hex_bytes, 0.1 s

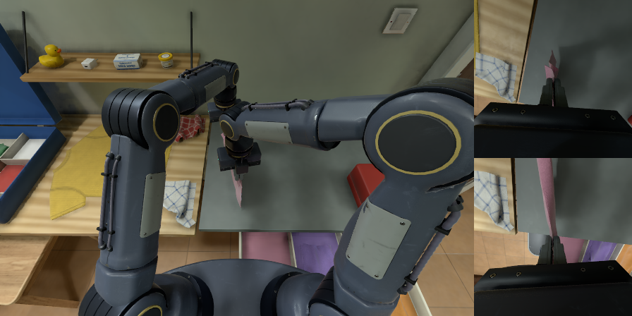R 5 528 343, 0 100 1, 98 0 21, 2. L -38 528 533, 0 100 0, 98 0 21, 2. Base. Head 0 52. Camera 1536, 0 79 61, 100 0 0

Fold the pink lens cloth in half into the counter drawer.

7CA7C08027F87FE876FFF7C8822808800801878FFF800800800800800
